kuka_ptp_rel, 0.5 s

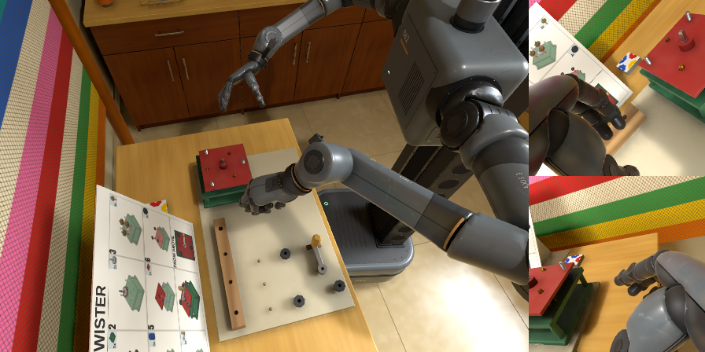R joints 20 71 -41 104 -65 23 -168, 526 -115 115, -9 80 -60, 100 9 -3, 96, tips 17 -13 122, 29 106 123, 6 107 125, -18 107 121. L joints 17 102 -30 144 50 -54 69, 474 256 158, 0 1 -100, -100 6 0, 40, tips 17 -19 123, 26 -76 124, 6 -75 125, -13 -40 66. Torso joints 628. Base. Camera 508 615 827, -4 -55 -84, -100 4 2

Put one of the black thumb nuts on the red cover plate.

R: PTP_REL {A1 0.37, A2 0.05, A3 -0.31, A4 0.04, A5 -0.30, A6 -0.10, A7 0.46}
L: PTP_REL {A1 -6.11, A2 20.99, A3 -13.98, A4 -2.19, A5 -19.66, A6 32.81, A7 11.45}
L: GRIP(40.2)
